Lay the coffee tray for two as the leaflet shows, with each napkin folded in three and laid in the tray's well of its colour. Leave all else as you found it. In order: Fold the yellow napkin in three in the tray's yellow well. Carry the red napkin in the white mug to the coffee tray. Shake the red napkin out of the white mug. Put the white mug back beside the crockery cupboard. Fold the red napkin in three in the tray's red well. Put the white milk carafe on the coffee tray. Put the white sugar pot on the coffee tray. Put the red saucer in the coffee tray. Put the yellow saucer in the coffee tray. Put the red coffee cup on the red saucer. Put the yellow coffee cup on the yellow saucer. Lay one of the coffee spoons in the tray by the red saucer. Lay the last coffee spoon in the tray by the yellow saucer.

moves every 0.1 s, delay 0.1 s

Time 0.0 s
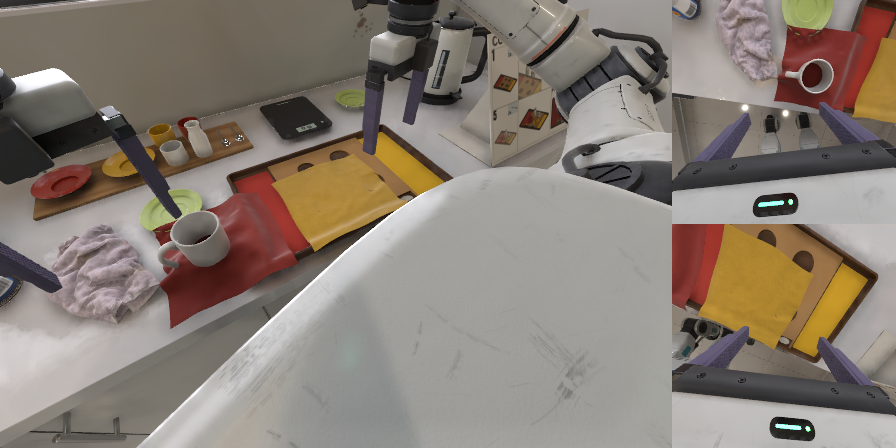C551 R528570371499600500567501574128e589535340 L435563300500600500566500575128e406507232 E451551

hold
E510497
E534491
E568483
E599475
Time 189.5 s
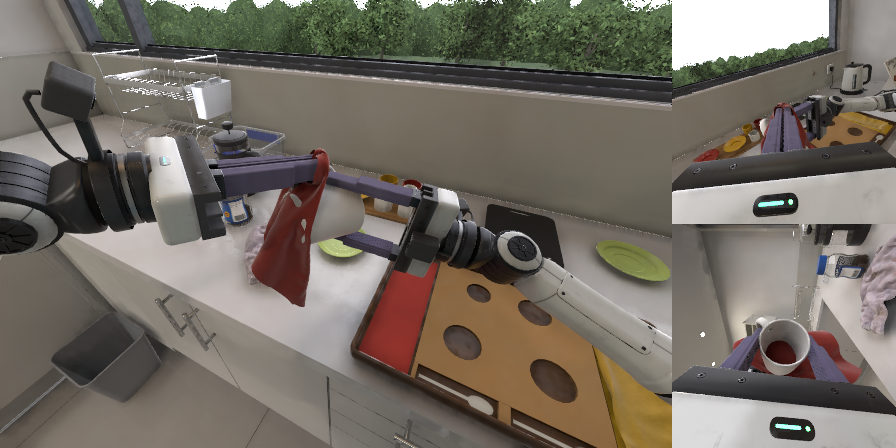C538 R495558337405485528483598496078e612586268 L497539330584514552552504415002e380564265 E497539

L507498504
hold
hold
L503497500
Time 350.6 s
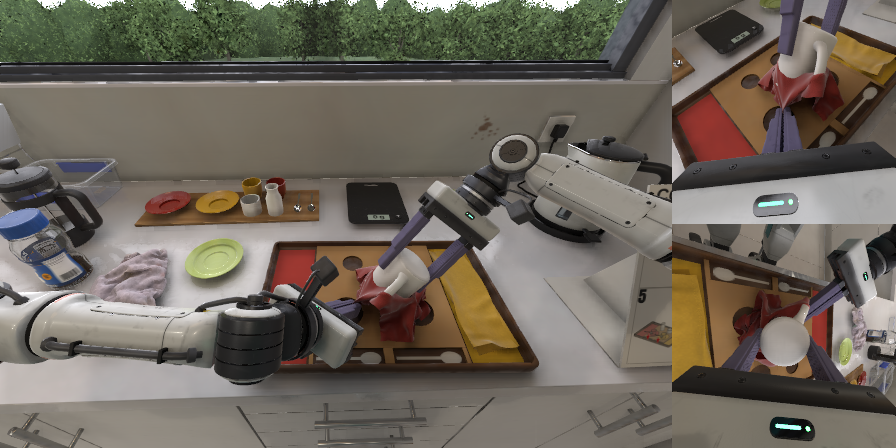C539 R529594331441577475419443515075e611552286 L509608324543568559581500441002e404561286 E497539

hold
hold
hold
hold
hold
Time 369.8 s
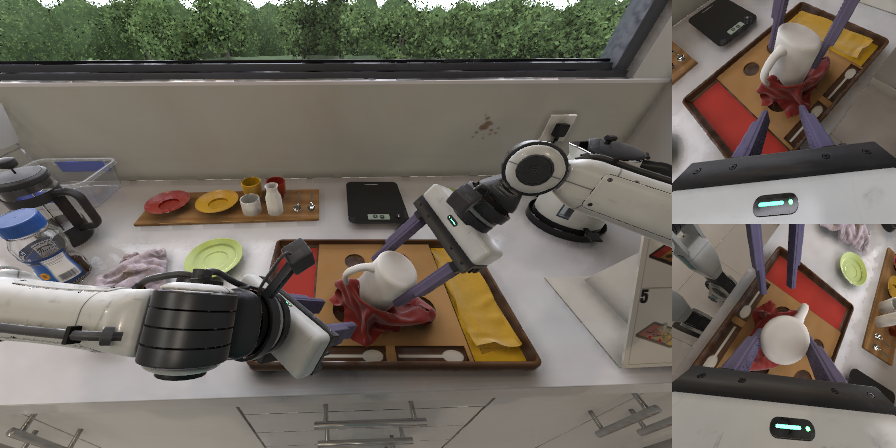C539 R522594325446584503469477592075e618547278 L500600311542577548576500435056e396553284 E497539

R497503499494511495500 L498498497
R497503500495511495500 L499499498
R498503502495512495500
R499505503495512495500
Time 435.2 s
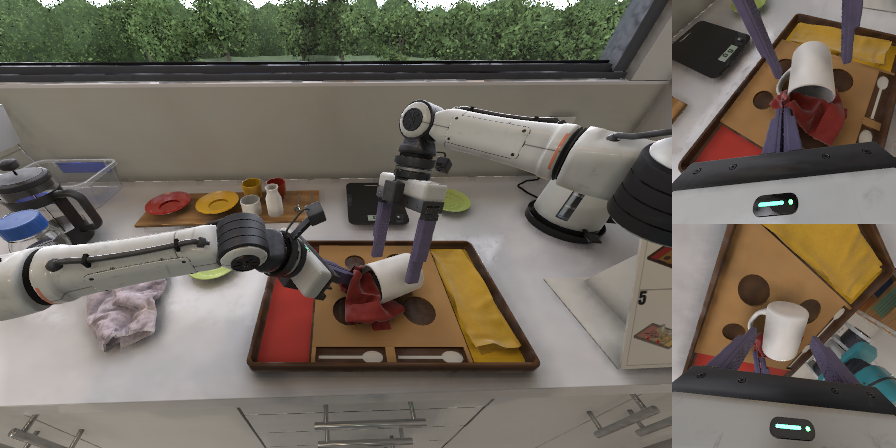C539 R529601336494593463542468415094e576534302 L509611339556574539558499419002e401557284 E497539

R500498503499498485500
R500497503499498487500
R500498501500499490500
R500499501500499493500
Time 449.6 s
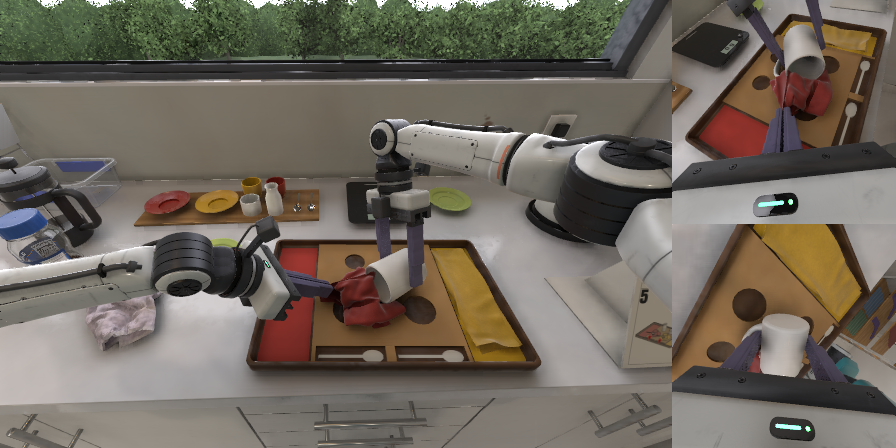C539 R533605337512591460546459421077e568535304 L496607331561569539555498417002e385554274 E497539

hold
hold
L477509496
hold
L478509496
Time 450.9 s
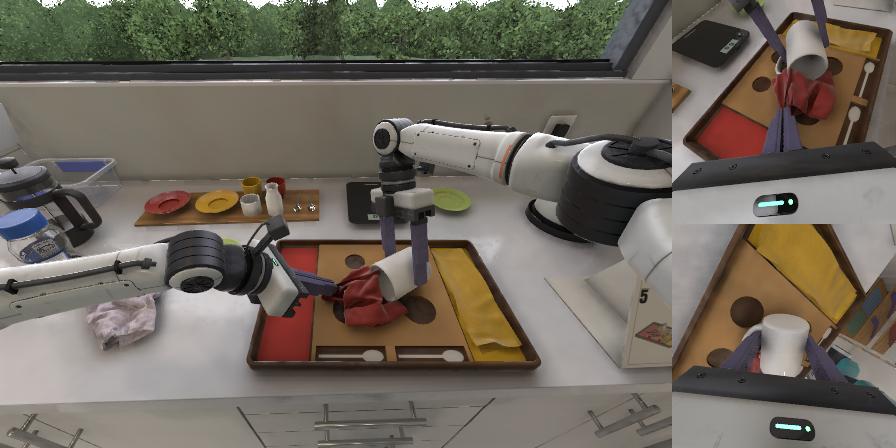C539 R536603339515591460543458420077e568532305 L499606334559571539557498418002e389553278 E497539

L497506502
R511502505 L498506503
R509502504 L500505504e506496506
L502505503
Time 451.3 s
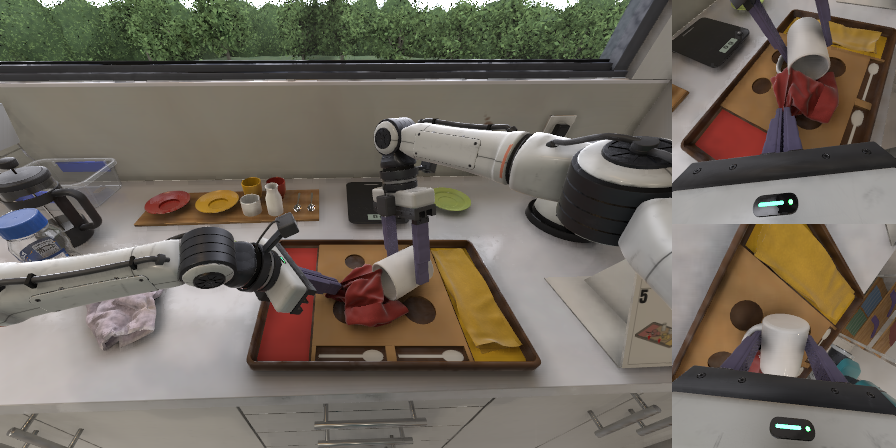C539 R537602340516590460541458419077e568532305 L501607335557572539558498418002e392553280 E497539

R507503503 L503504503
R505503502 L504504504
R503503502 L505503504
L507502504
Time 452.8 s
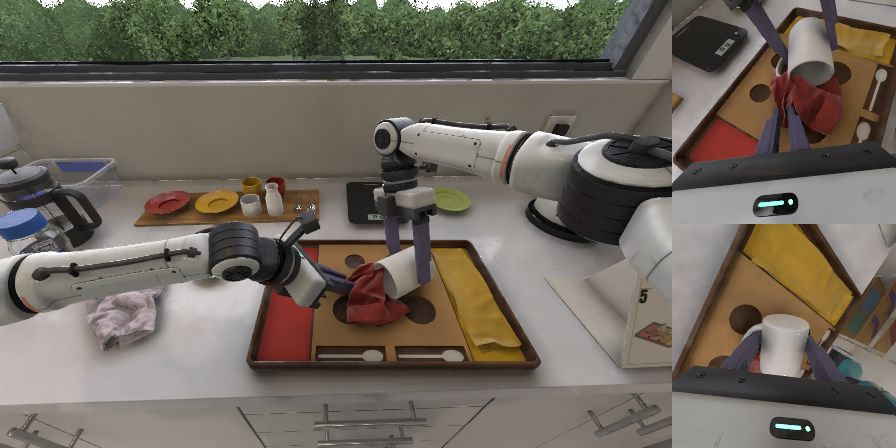C539 R538602340517591461539457418077e568532305 L506608338556574539558499419036e398553284 E497539

hold
hold
L499497500500500500506
L497494498500500500514
L494489496
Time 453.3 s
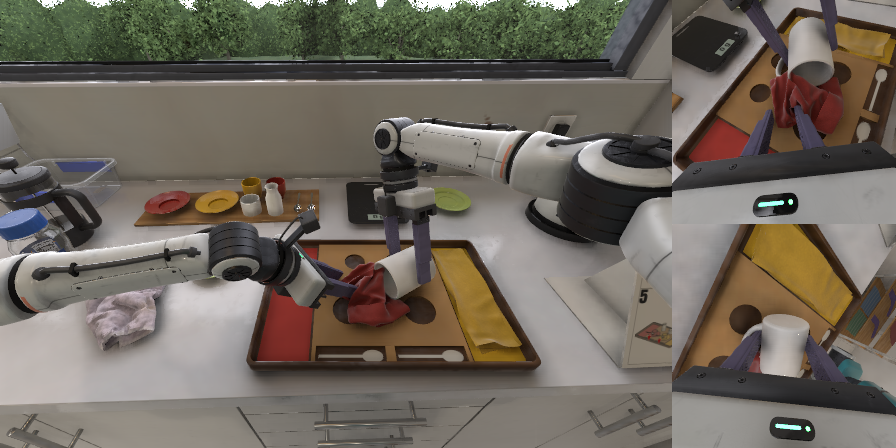C539 R538602340517591461539457418077e568532305 L506607338556574539558499419040e397553284 E497539

L492485494500500500526
L491483494
L492485494500500500504
L493488496
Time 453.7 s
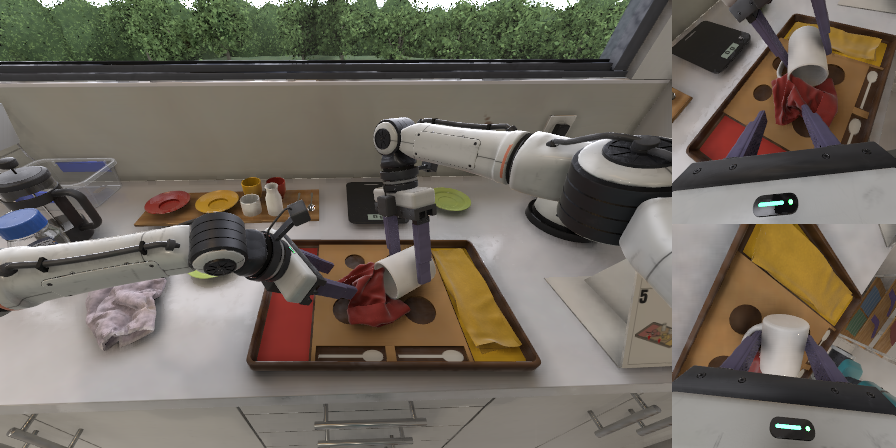C539 R538602340517591461539457418077e568532305 L502601335556573539558499419070e393549282 E497539

L496492497
L498497499
hold
hold
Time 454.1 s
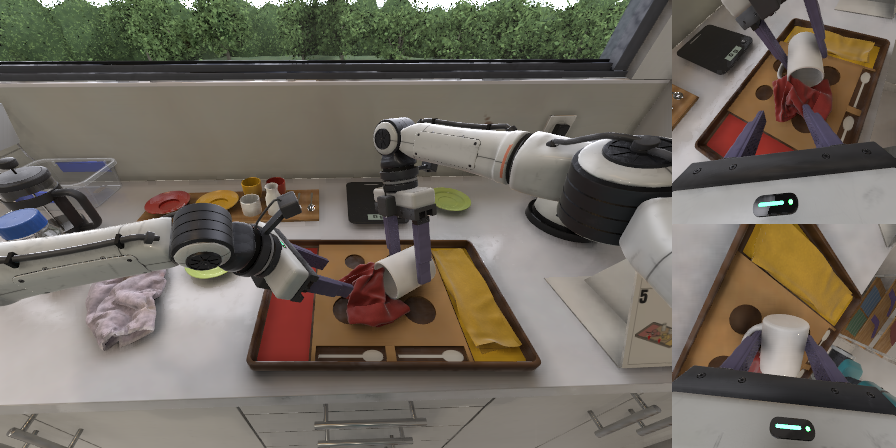C539 R538602340517591461539457418077e568532305 L500598334556573539558499419070e392548281 E497539

hold
hold
L502501502499501501500
L505502504499502503510
L508505508498503506500
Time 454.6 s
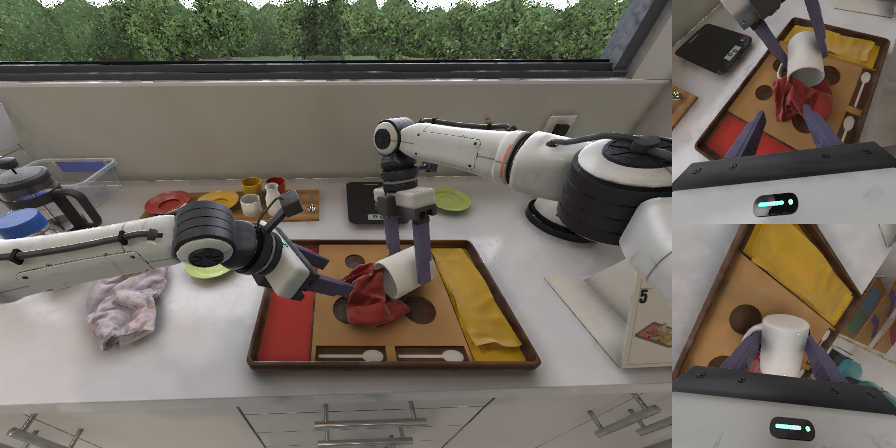C539 R538602340518591461539457418077e568532305 L501599335555575538557499418070e394548282 E497539

L511507511497505508518
L514507513496506509500e530488520
L514508513496506509512
L512511511498504507500
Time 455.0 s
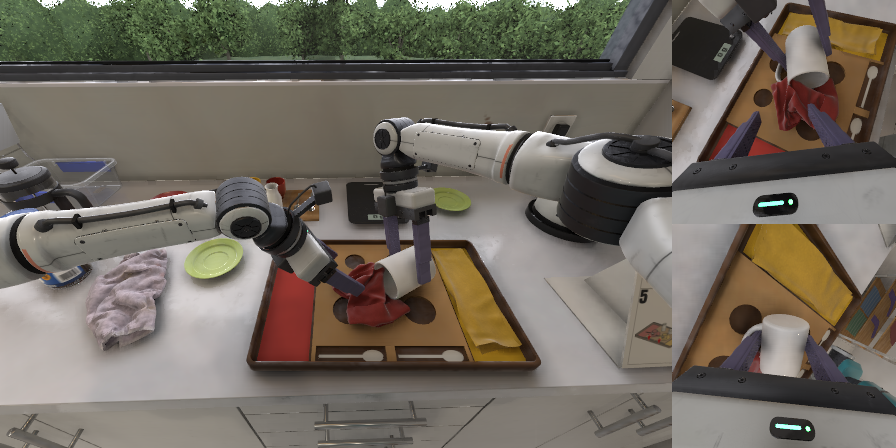C539 R538603340518591461539457418077e568532305 L507602340547583529550502413092e405544290 E497539

L509513508499502504500
L506511505
L503508502
L501504501
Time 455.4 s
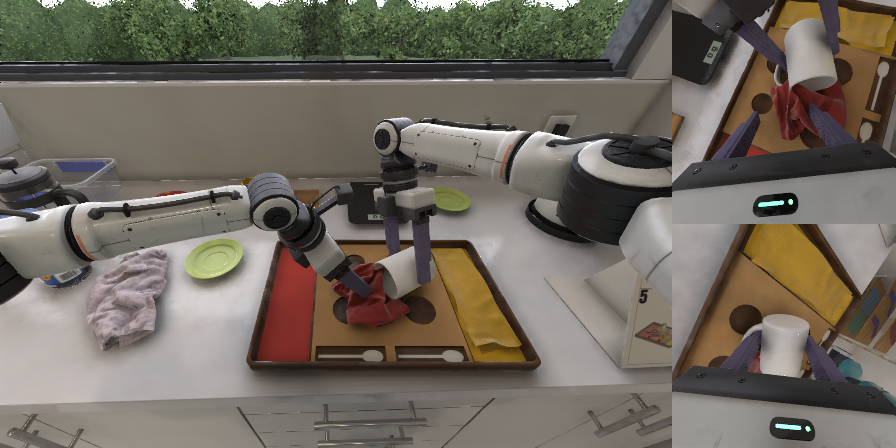C539 R538603340517591461539457418077e568532305 L510607342545585527548502412092e411545293 E497539

hold
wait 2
L500501500
L500503500
L500504500
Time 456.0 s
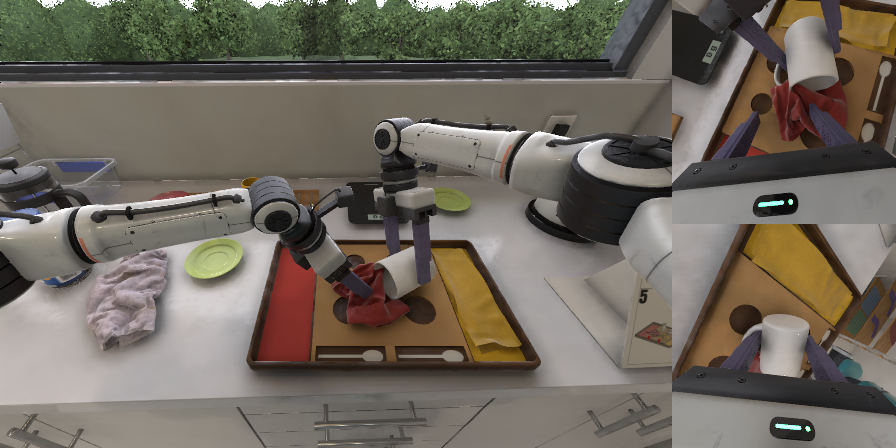C539 R538603340517591461539458418077e568532305 L510607342545585527548503413092e411546293 E497539

L500503500
L500503500
L500504501
L500504501
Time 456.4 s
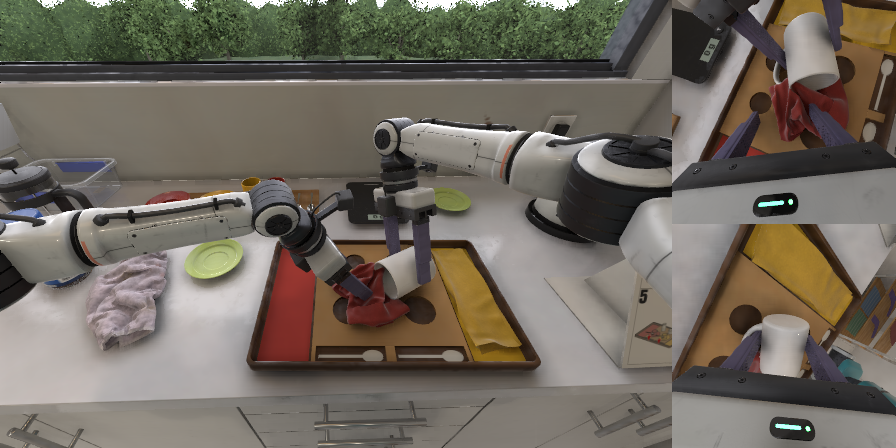C539 R538603340517591461539458418077e568532305 L510609343545585527548503413092e411547293 E497539

L500503500
L500503500
L500504500
R500500500500500500500 L500500500
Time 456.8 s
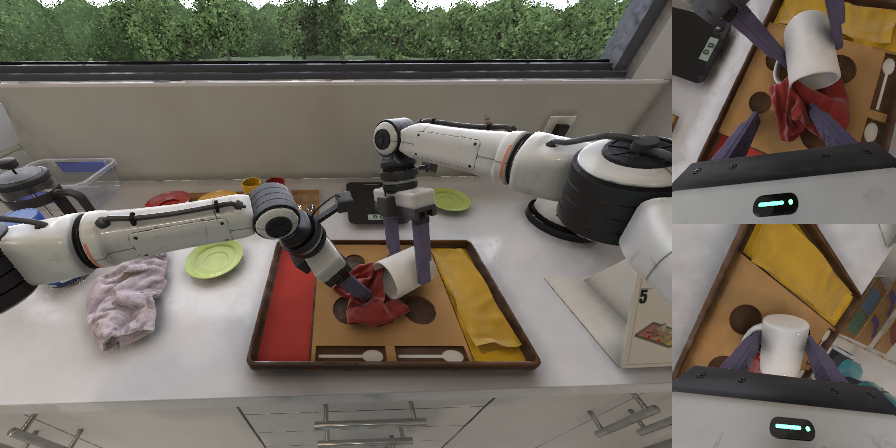C539 R538603340518591461538458418077e568532305 L510609343545585527548502413092e411547293 E497539

hold
hold
hold
hold
hold
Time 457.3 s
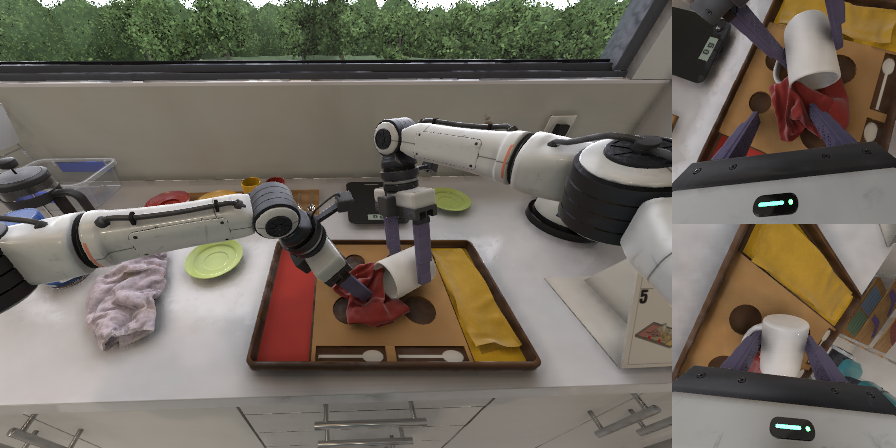C539 R538603340517591461539458418077e569532305 L510609342545585527548502413092e411547292 E497539

L500501501500500500490
L500501500
hold
hold
hold
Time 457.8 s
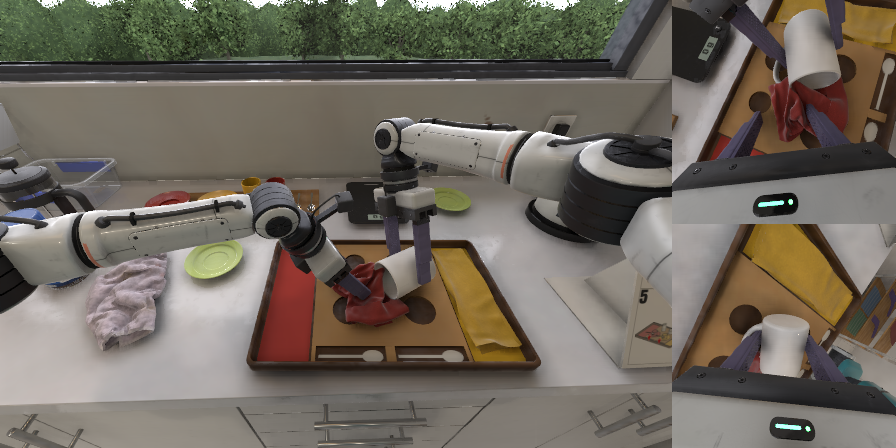C539 R538603340517591461539458418077e569532305 L510609342545585527548502413082e411547292 E497539

L501500500500501501491
hold
L500501501500500500490
L500501499
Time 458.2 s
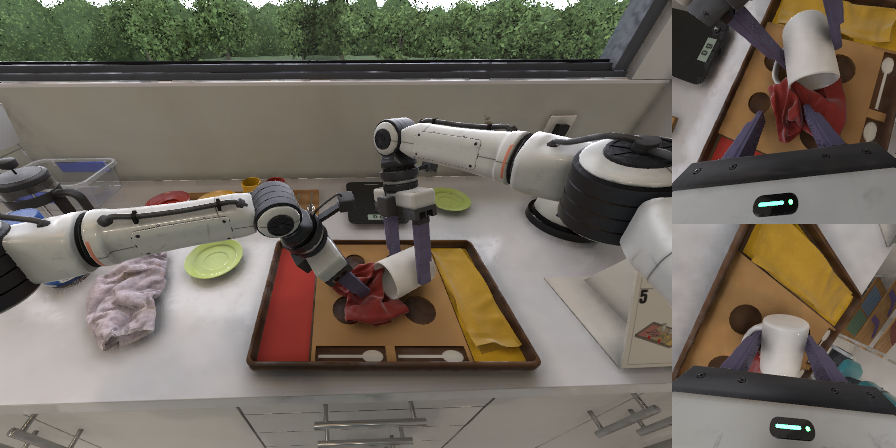C539 R538603340517591461539458418077e568532305 L510609342545585526548502412063e411547293 E497539

L500501499501499500491
hold
L500501500
L500502499500500500490
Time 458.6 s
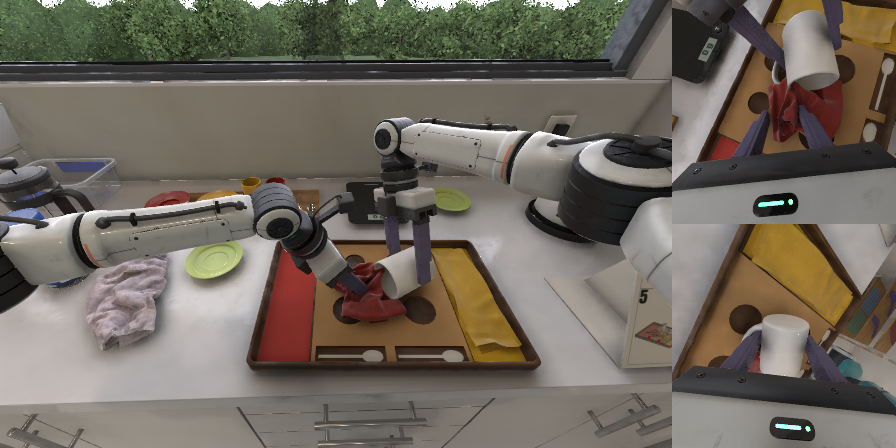C539 R538603340517591461539458418077e569532305 L510609342545585527548503413054e411547293 E497539

hold
hold
L501502499500500501490
hold
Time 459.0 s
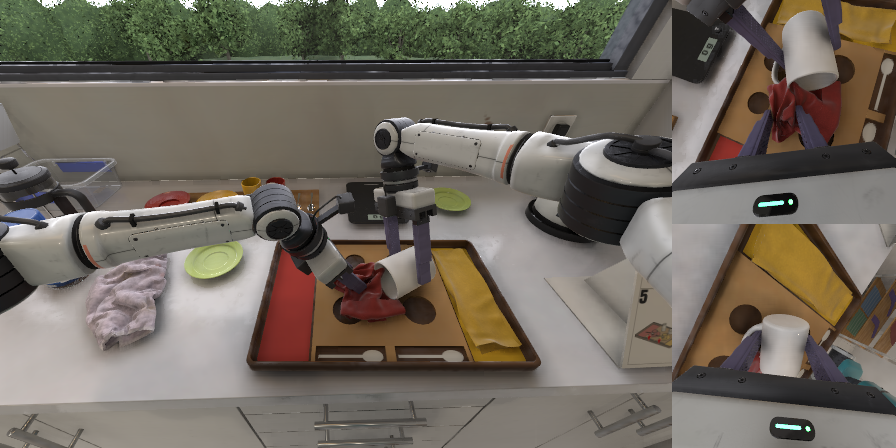C539 R538603340517591461539458418077e569532305 L511609342545585527548503413034e411547293 E497539

hold
L500502499500500500490
hold
L500502499
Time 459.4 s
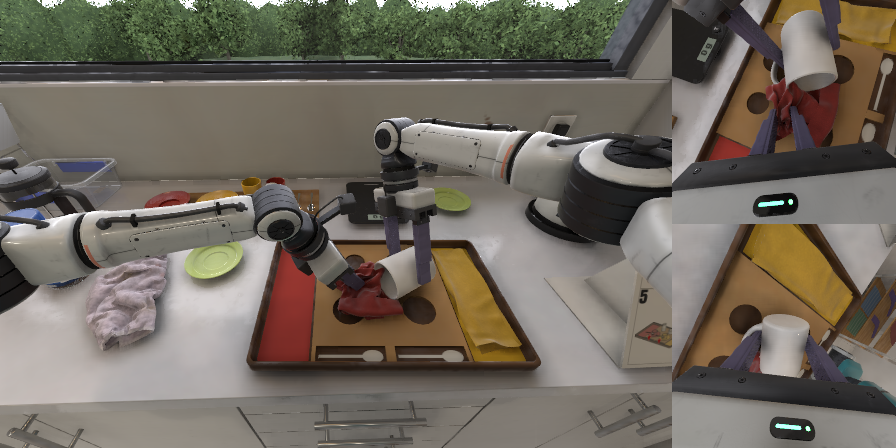C539 R538603340517591461539458418077e569532305 L511609341545585528548503413024e411547293 E497539

L500502499500500500490
L501502499499501500490
hold
hold
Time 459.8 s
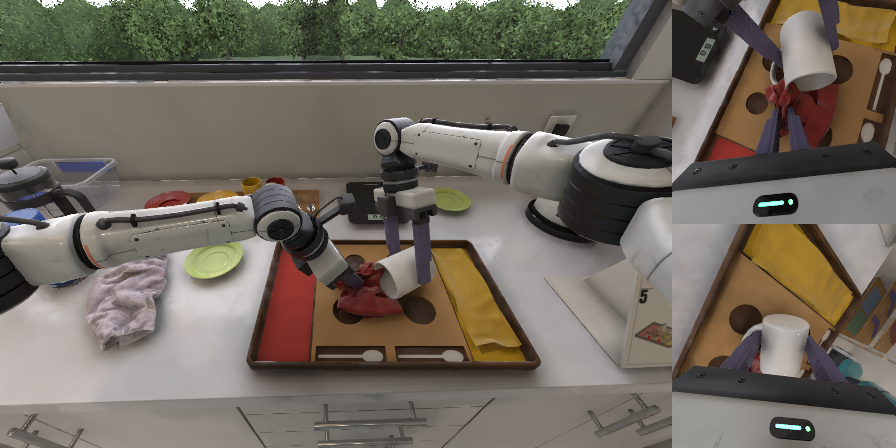C539 R538603340517591461539458418077e569532305 L511609341545585527548502412014e411547293 E497539

L500502500500500501493
L500502500500500501493
hold
L500502500500500500500
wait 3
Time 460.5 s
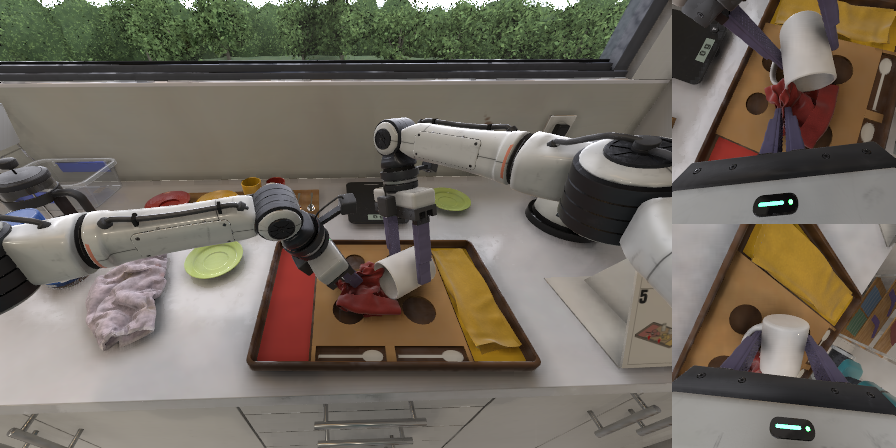C539 R538603340517591461539458418077e569532305 L511609341545585527548503412006e411547293 E497539

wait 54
L500500500
hold
hold
L500501500500500500495
L500501500500500500512
hold
hold
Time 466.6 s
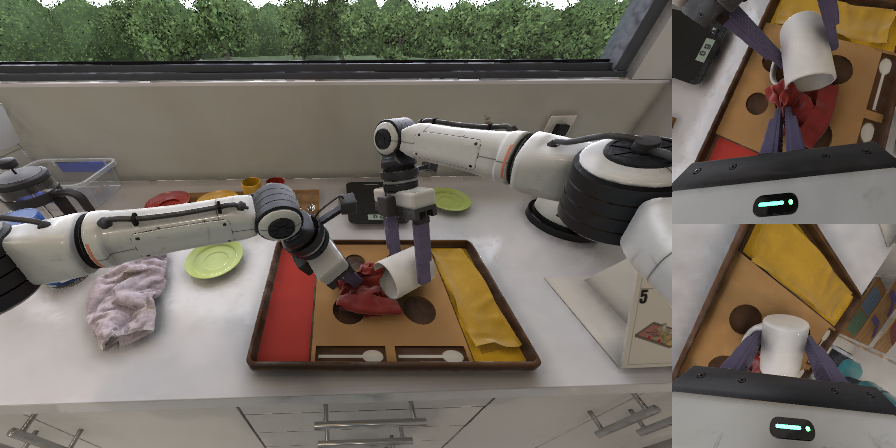C539 R538603340517591461539458418077e569532305 L511609341545585527548503412004e411547293 E497539

hold
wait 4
L500500500500500500491
L500500500500500500491
L500500500500500500491
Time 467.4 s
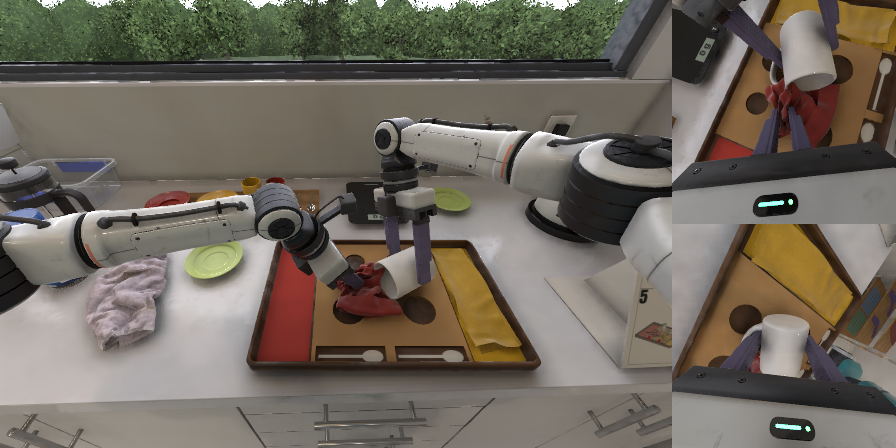C539 R538603340517591461539458418077e569532305 L511609341545585527548502412018e411547293 E497539

hold
L500500500500500500493
hold
hold
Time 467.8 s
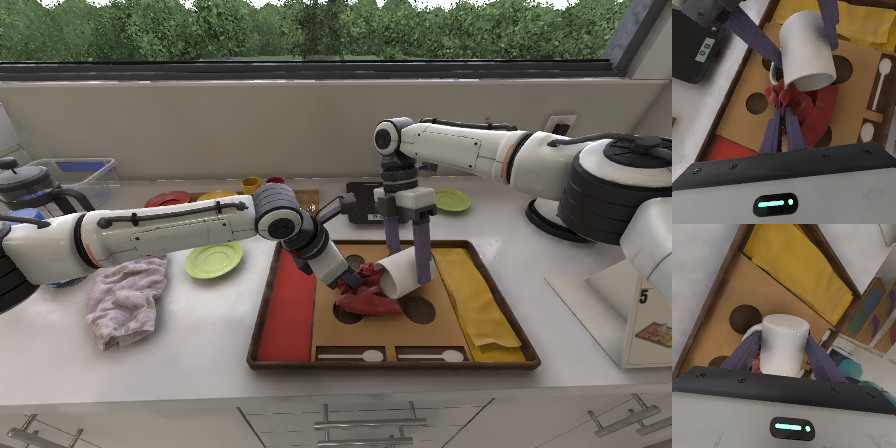C539 R538603340517591461539458418077e569532305 L511609341545585527548502412008e411547293 E497539

hold
L500501500500500500495
hold
hold
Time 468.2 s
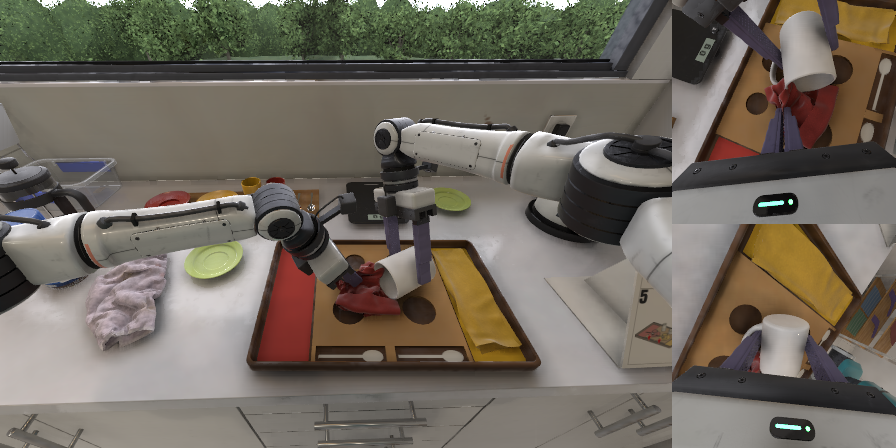C539 R538603340517591461539458418077e569532305 L511609341545585527548502412003e411547293 E497539

hold
R501500501 L498501499
L495500497
R502500501 L494500497
R503500502 L494499497
L494499497
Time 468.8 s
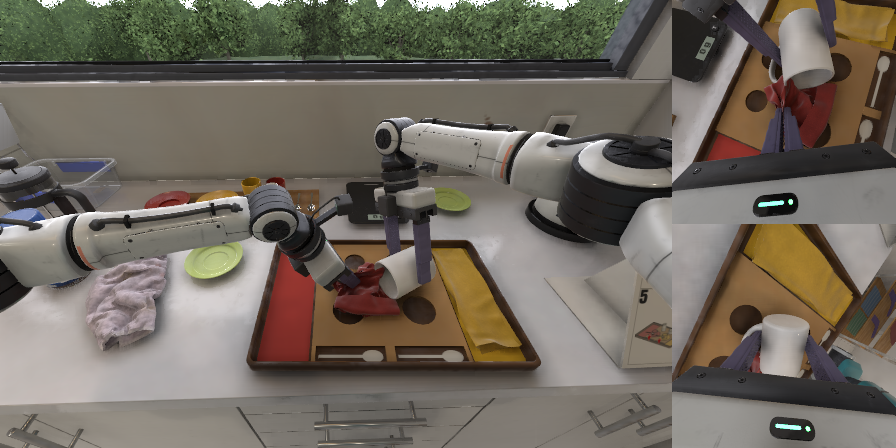C539 R538603340517591461539458418077e568532305 L509609340545585527548502412003e409547292 E497539

R504500502 L492500498
R505500502 L491500498
R506499502 L490500497
R508499503 L489501496
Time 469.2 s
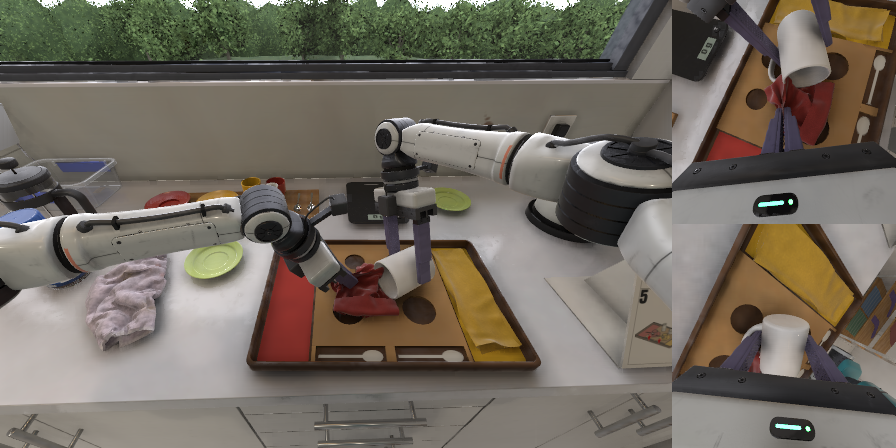C539 R538603340516591461540458419077e568532305 L508608339546584527547502412003e407547291 E497539

L488501497
R510499504 L487502497
L486502496
R512499505
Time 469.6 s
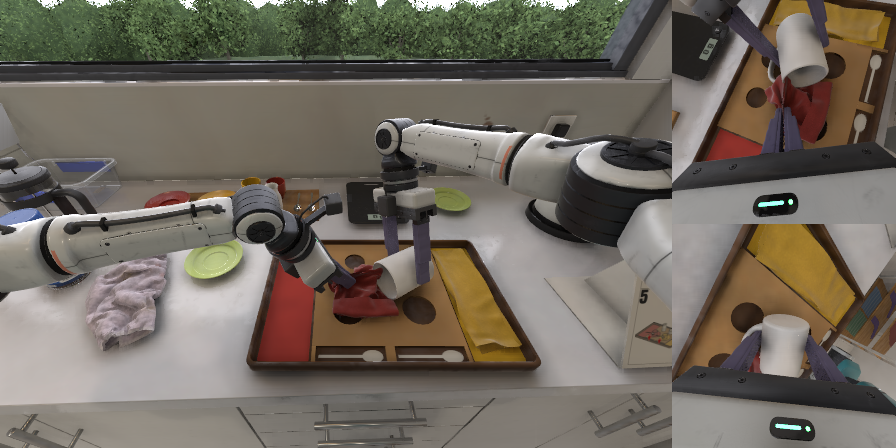C539 R537605339515591460541458419077e568535304 L507609337548584527546502411003e405549289 E497539

R513498505
L488505498
hold
hold
R514498505 L486504497
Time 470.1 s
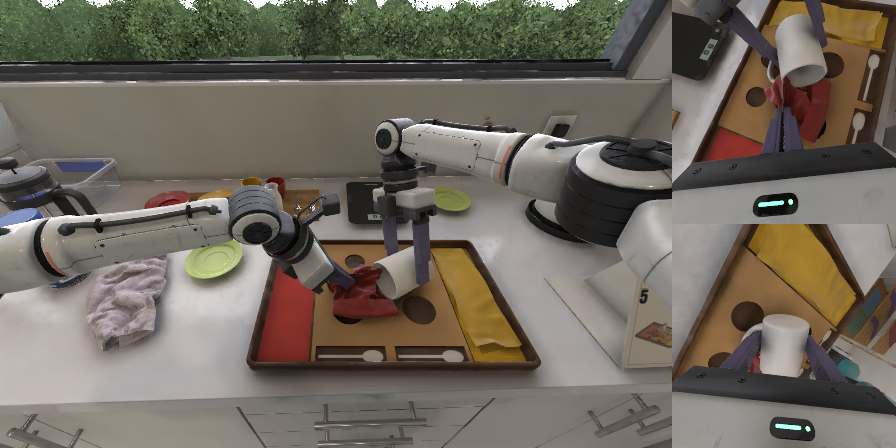C539 R537605339515591460542458420077e568535304 L507609337548583527546502411003e404549289 E497539

R515498506 L484504496
L483505496
R517498507 L482505496
L482505495
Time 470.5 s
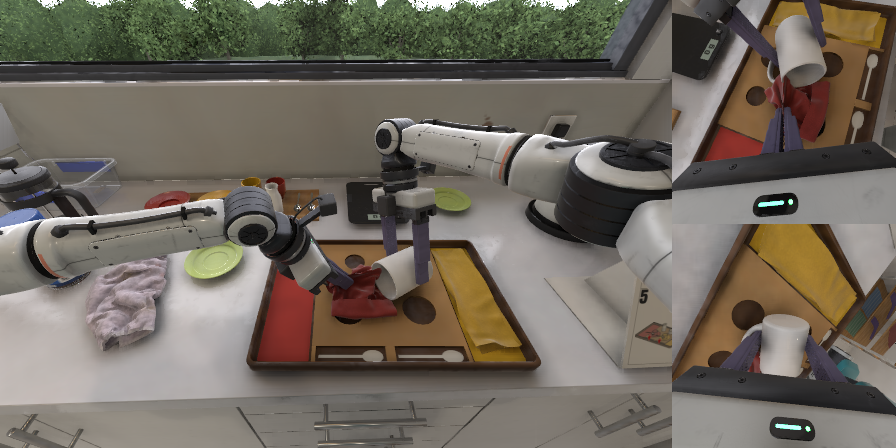C539 R537605339514591460543458420077e568535304 L506608336549583528546502411003e403549288 E497539

R519498507 L481506494
R521498508 L479506494
L478507495
R523498509 L478507495
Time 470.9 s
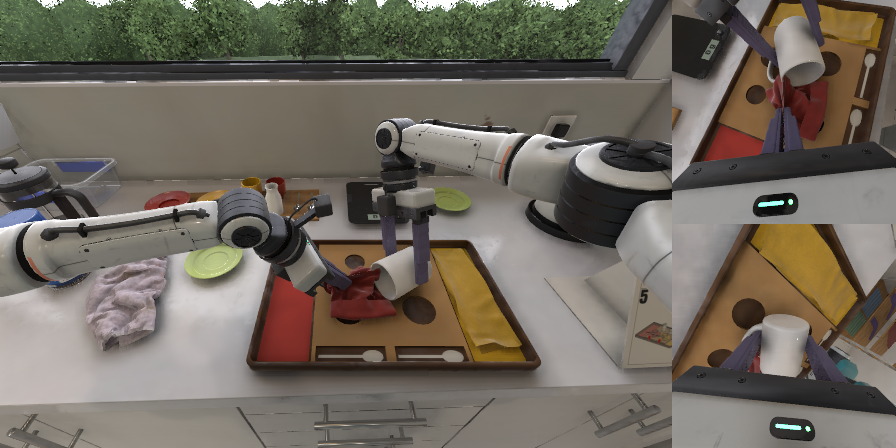C539 R536605339513590459545458421077e568535304 L505608335550582528546502411003e401549287 E497539

L478507494
R524499510 L478507494
hold
hold
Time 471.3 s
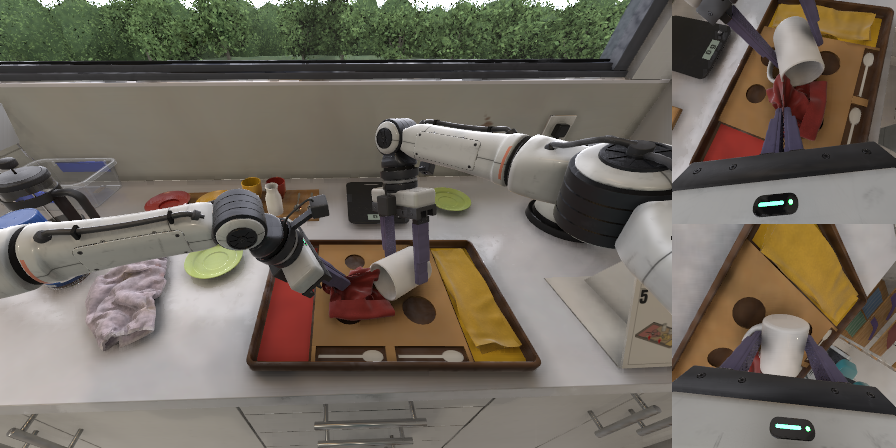C539 R536605339513590459546458422077e568535304 L505607335550582528546502411003e400549287 E497539

hold
R525498510 L478508495
R526498510 L477508494
L477508494
R527498511 L476508494
L476508494
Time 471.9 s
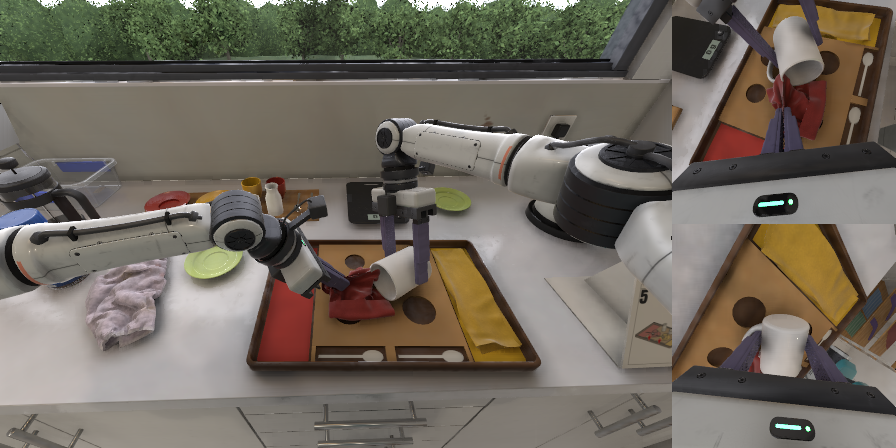C539 R536605339512590459546458422077e568535304 L504607335551581528546502411003e399550286 E497539

L476508494
R528499511 L475509494
L475509493
hold
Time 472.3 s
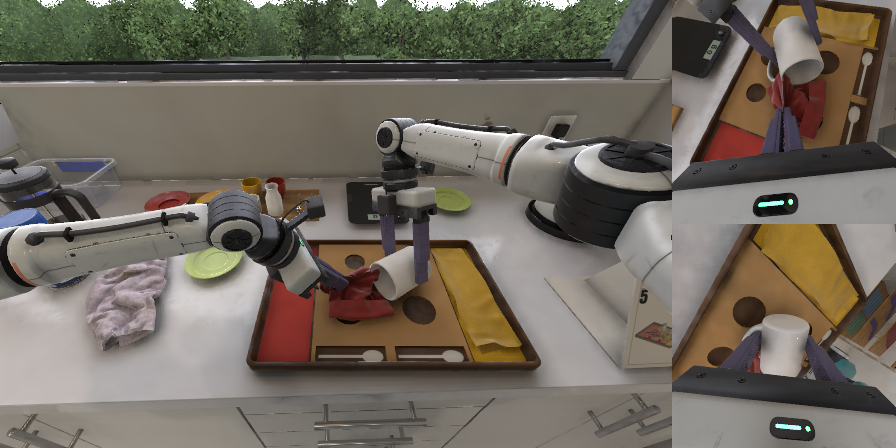C539 R536605339512590459547458422077e568535304 L504607334551581528546502411003e399550286 E497539

hold
R529498512
hold
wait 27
R528499511 L475509497
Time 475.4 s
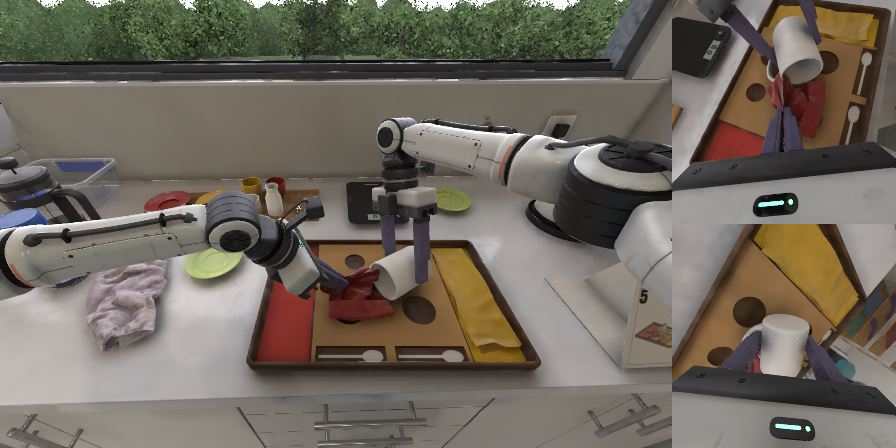C539 R536605339512590459547458422077e568535304 L504607334552581529546502411003e399550286 E497539

R528499510 L475509500
L475509501
R528499509 L475509502
L474509504
